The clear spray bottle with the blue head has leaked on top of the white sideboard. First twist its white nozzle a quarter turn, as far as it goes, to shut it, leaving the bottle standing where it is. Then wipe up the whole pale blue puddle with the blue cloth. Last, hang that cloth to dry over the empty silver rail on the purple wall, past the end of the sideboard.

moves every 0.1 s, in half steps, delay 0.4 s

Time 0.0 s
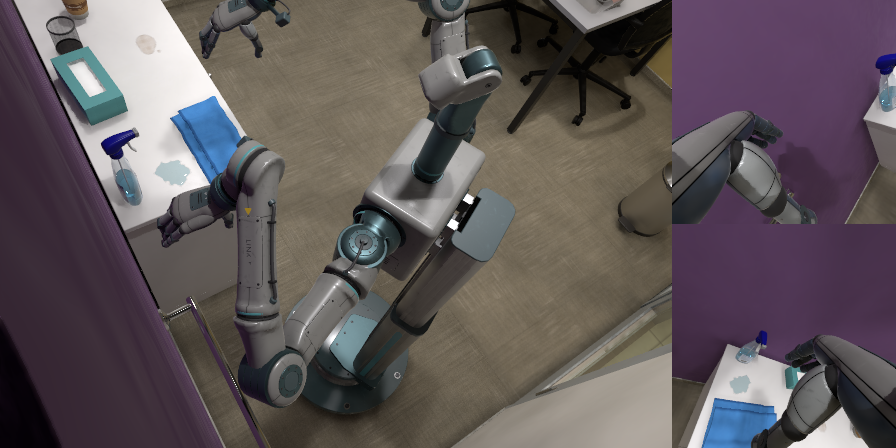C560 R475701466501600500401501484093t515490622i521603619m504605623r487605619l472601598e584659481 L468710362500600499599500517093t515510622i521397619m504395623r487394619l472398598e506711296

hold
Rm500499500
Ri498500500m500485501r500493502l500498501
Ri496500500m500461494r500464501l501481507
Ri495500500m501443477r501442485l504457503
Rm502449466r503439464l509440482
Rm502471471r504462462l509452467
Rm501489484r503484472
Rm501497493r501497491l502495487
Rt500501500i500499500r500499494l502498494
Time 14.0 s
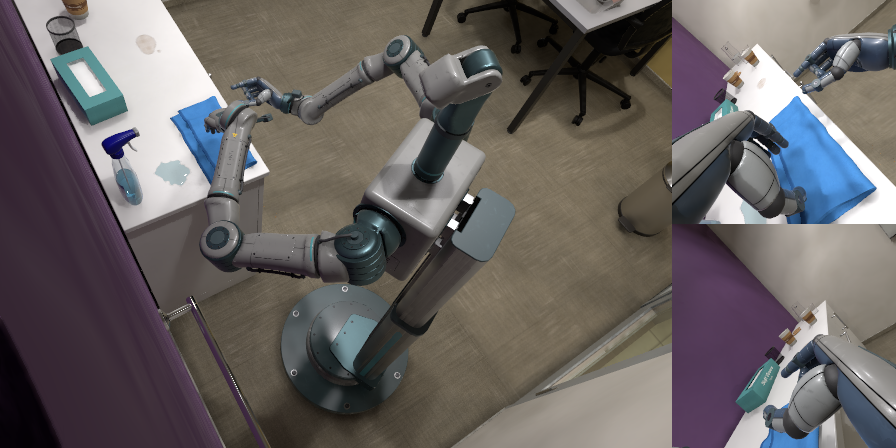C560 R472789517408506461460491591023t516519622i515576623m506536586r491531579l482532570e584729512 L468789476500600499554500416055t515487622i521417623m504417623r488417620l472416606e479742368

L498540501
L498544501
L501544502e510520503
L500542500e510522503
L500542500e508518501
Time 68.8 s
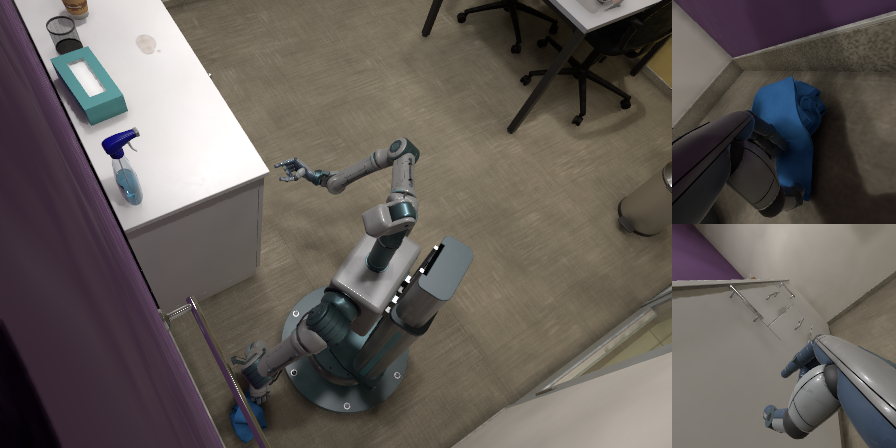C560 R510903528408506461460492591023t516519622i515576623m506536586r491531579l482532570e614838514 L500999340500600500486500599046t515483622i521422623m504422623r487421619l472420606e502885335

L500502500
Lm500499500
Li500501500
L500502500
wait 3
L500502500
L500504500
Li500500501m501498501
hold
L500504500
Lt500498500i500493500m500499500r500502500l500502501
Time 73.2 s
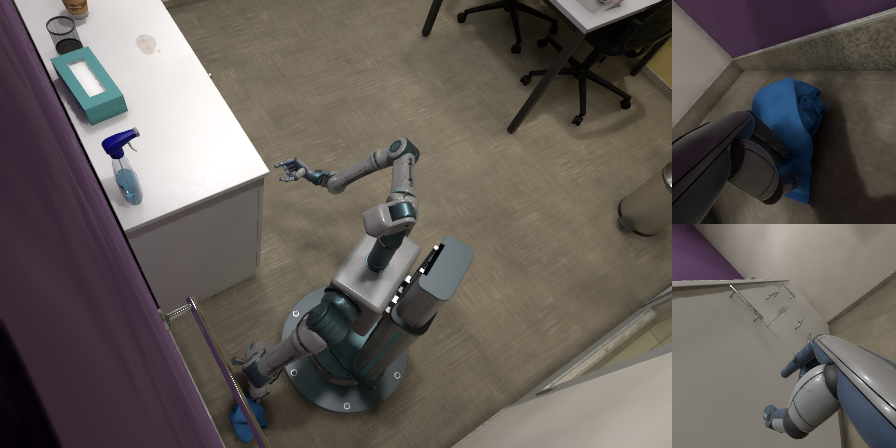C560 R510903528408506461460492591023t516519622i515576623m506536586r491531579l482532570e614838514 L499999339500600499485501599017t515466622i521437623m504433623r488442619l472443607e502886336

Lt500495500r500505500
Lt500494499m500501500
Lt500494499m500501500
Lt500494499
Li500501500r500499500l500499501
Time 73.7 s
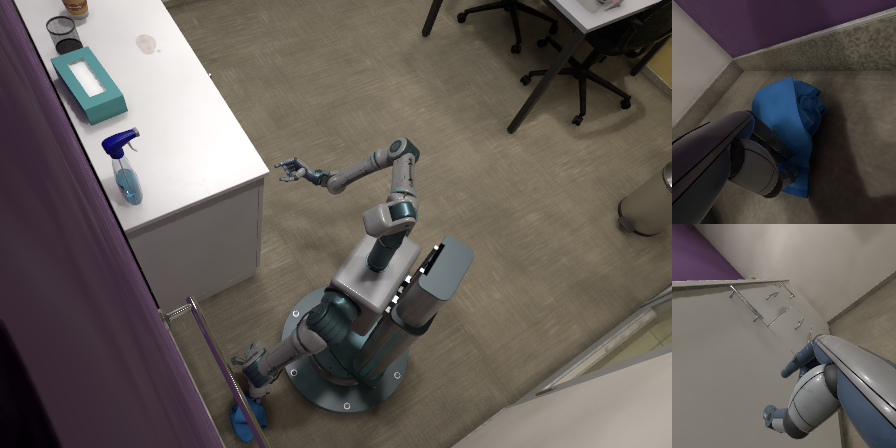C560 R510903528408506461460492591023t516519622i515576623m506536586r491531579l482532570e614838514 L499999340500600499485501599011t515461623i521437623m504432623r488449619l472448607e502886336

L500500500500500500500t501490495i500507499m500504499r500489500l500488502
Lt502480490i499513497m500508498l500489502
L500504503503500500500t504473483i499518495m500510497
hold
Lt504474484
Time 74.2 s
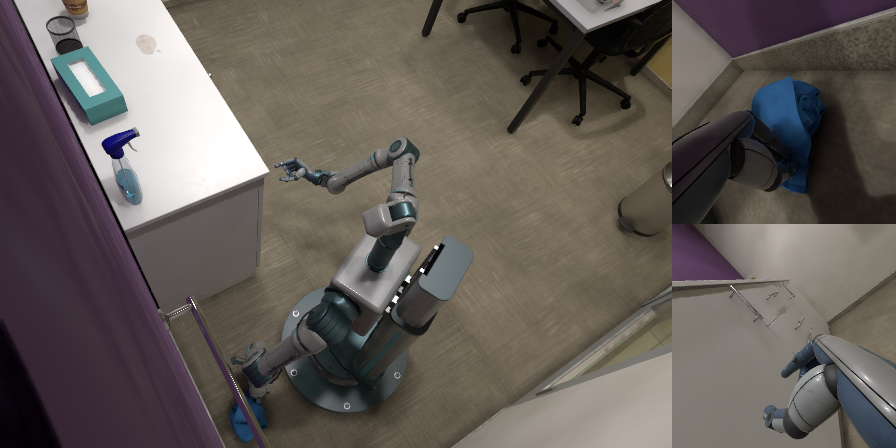C560 R510903528408506461460492591023t516519622i515576623m506536586r491531579l482532570e614838514 L499999340500600499486501599007t515456623i521436623m504431623r487451619l472449606e502886336

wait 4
L500498503
L500492503
L501486502
L502478499
L500480500
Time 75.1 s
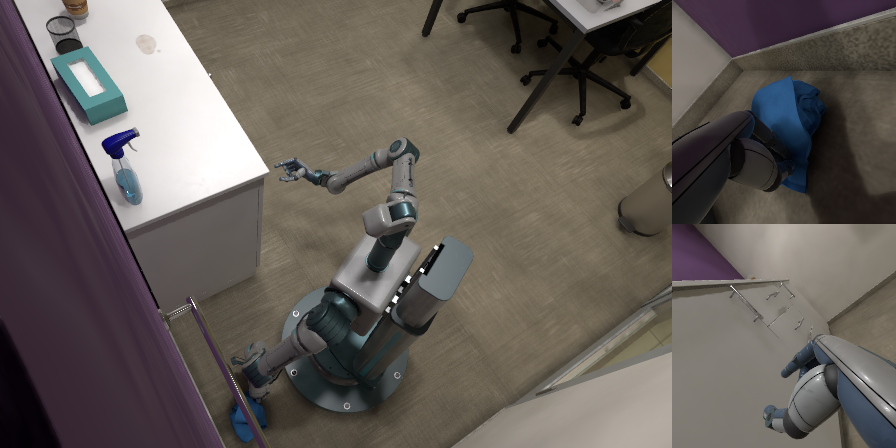C560 R510903528408506461460492591023t516519622i515576623m506536586r491531579l482532570e614838514 L499999340500600500485500599001t515452621i521437623m504435622r487441619l472439608e502886336

Li499518495
hold
hold
hold
R500498500 L500498500
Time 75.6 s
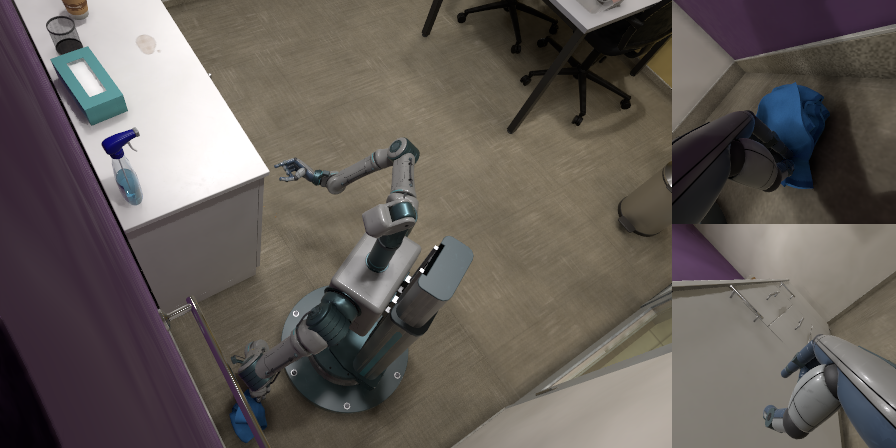C560 R510903528408506461460492591023t516519622i515576623m506536586r491531579l482532570e614838514 L499999340500600500485500599001t515453621i521437623m504436622r487441619l472439608e500882333

R500494500e498494501 L500494500e503494498
R500488500e497486500 L500486500e503488498
R500480500e497480500 L502480499e502480499
R500474500e500474500 L500474500e500474500
R500468500e500468500 L500468500e501468502
R500462500e498462501 L498462501e501460502
R500456500e500458500 L500458500e500458500
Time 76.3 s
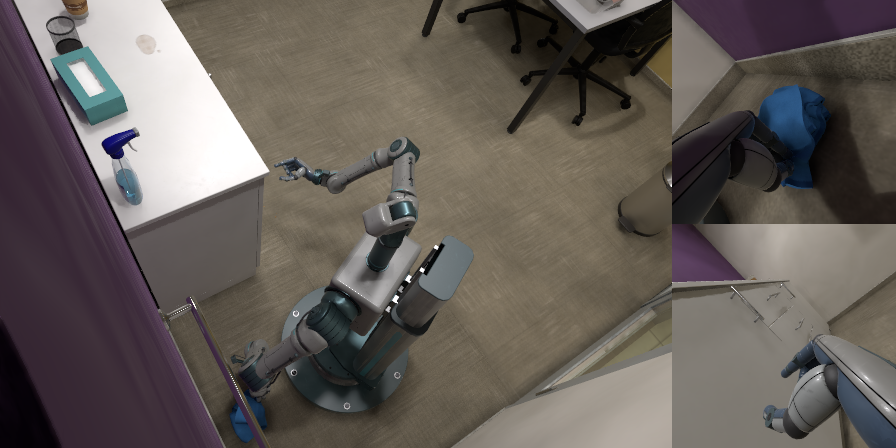C560 R510902528408506461460492591023t516519622i515576623m506536586r491531579l482532570e614837514 L499999340500600500485500599001t515453621i520438623m504436622r487441619l472439608e500881333

R500452500e504456499 L500452500e496452495
R500448500e507454500 L500448500e495450494
R500452500e504456499 L500452500e498454497
R500456500e500458500 L500456500e499456498
R500458500e500458500 L500458500e500458500
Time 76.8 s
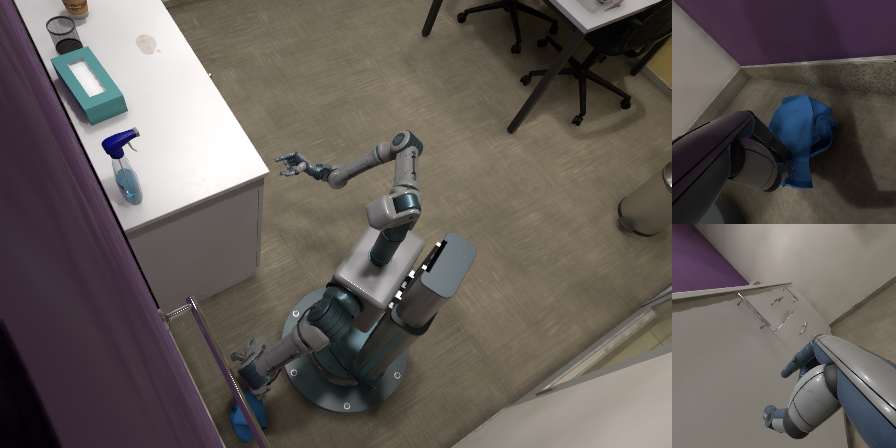C560 R510893528408506461460492591023t516519622i515576623m506536586r491531579l482532570e614827514 L499998340500600500485500599001t515453621i520438623m504436622r487441619l472439608e500871332

R500458500e500458500 L500458500e500458500
R500460500e500460500 L500460500e500458500
R500462500e497460500 L500462500e501460502
R500460500e498460501 L500460500e500460500
R500460500e500460500 L502460499e500460500
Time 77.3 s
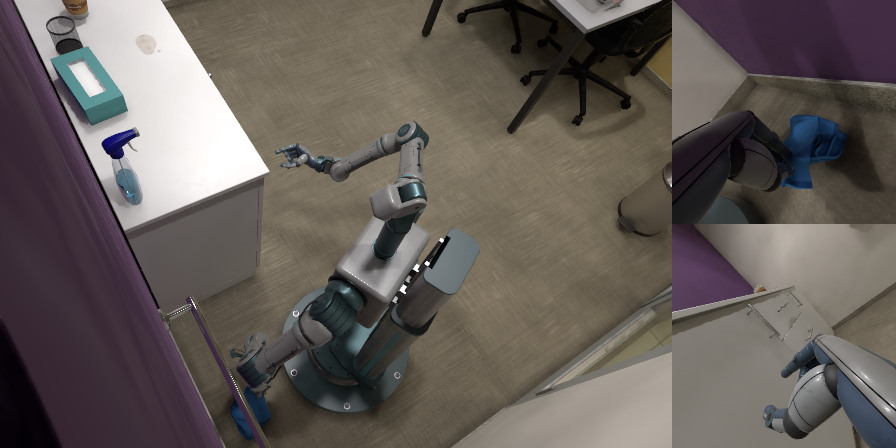C560 R509879528408506461461492591023t516519622i515576623m506536586r491531579l482532570e616815514 L499983340500600500485500599001t515453621i520438623m504436622r487441619l472439608e499859331

R500460500e500460500 L500460500e500460500
R501462502e497460500 L500462500e501460502
R500458500e500460500 L500458500e500458500
R500458500e500460500 L500458500e500458500
R500460500e498460501 L500460500e500458500
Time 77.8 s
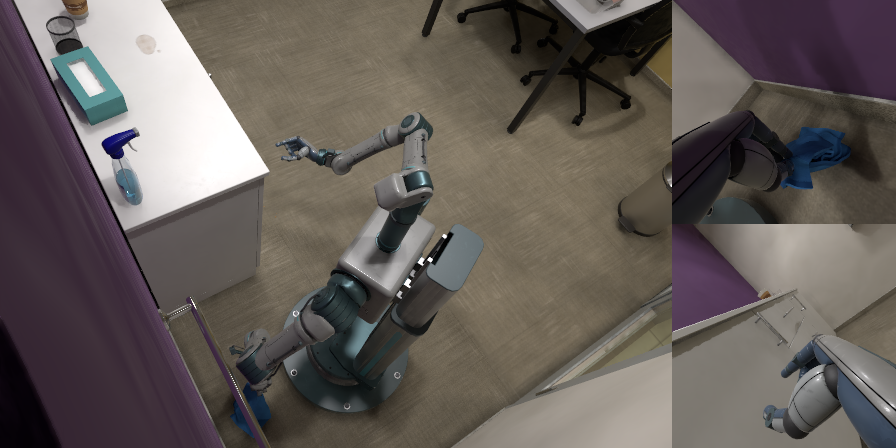C560 R509868528408506461460492591023t516519622i515576623m506536586r491531579l482532570e616804514 L499973340500600500485500599001t515453621i520438623m504436622r487441619l472439608e499848331

R500462500e497462500 L501462502e501462502
R500456500e500458500 L500456500e499456498
R500458500e500458500 L500458500e499458498
R500460500e500462500 L500460500e500460500
R500462500e500462500 L500460500e501460502
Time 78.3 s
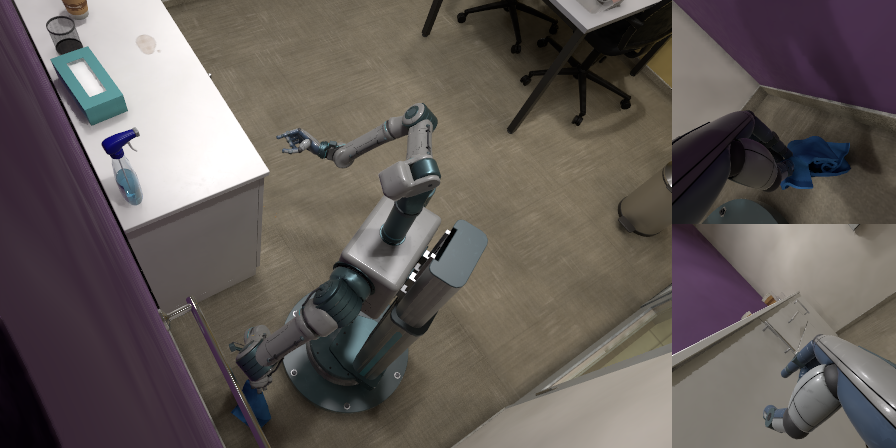C560 R510858528408506461461492591023t516519622i515576623m506536586r491531579l482532570e615793514 L499963340500600500485500599001t515453621i520438623m504436622r487441619l472439608e499837332

R500458500e500458500 L500456500e500456500
R500458500e497458500 L500460500e500458500
R500460500e497458500 L500462500e501460502
R500460500e498460501 L500460500e500460500
R500460500e500460500 L500458500e500458500
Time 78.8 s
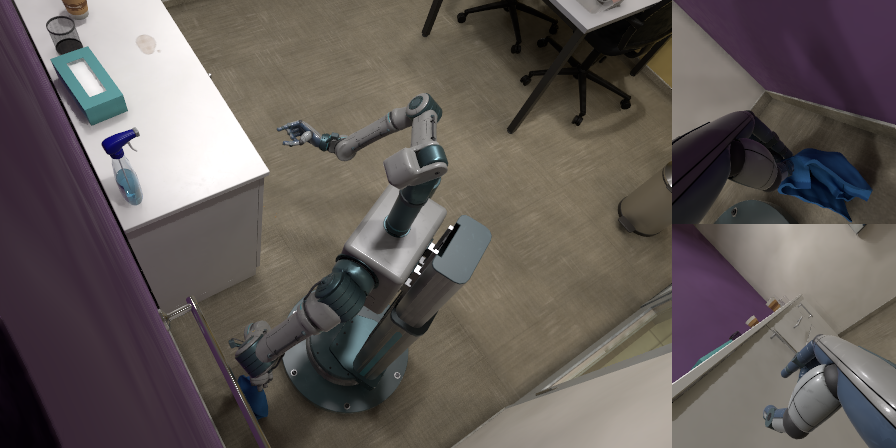C560 R510846528408506461461492591023t516519622i515576623m506536586r491531579l482532570e616782514 L499950340500600500485500599001t515453621i520438623m504436622r487441619l472439608e499825332

R500458500e500460500 L500458500e500458500
R500458500e500458500 L500458500e500458500
R500458500e500458500 L500458500e500458500
R500456500e500458500 L500456500e499456498
R500458500e500458500 L500458500e500458500
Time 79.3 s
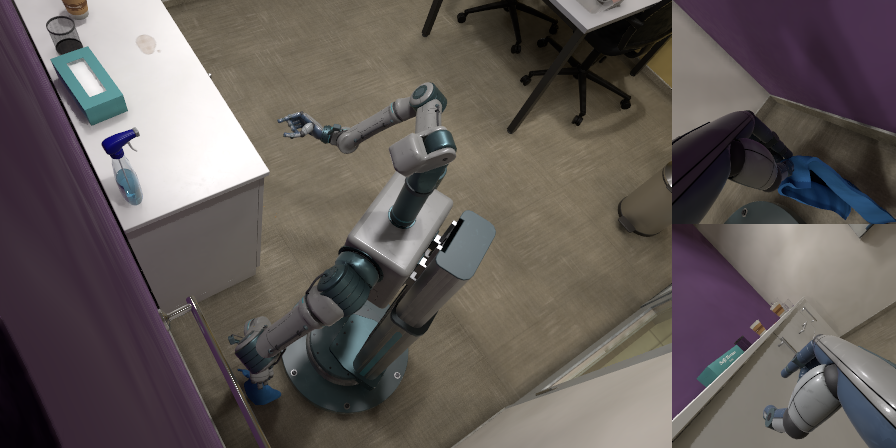C560 R509834528408506461460492591023t516519622i515576623m506536586r491531579l482532570e615770514 L499939340500600500485500599001t515453621i520438623m504436622r487441619l472439608e499814332

R500458500e500460500 L500460500e500458500
R500460500e500460500 L500460500e500460500
R500460500e498460501 L500460500e500460500
R500460500e498460501 L500460500e500460500
R500462500e498462501 L500462500e500460500
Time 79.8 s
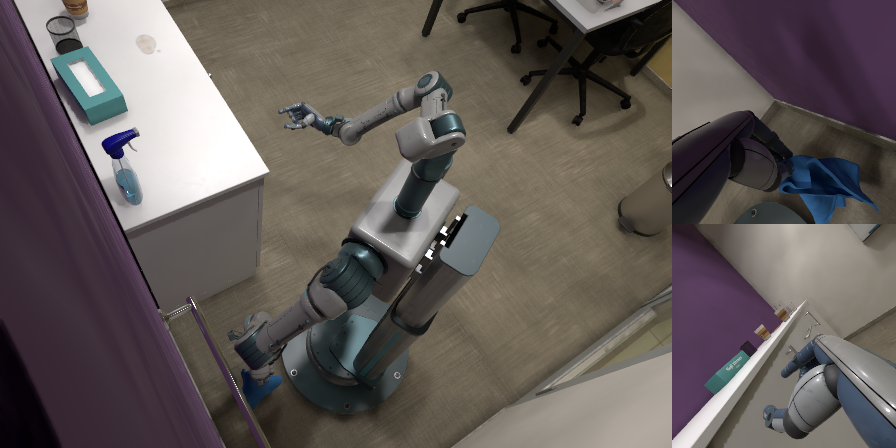C560 R509824528408506461460492591023t516519622i515576623m506536586r491531579l482532570e615759514 L499928340500600500485500599001t515453621i520438623m504436622r487441619l472439608e499803332

R500462500e500462500 L500460500e500460500
R500462500e497462500 L500462500e501460502
R500468500e493462500 L500468500e504464505
R500474500e491468502 L500474500e505470506
R500480500e496476501 L500480500e502478503
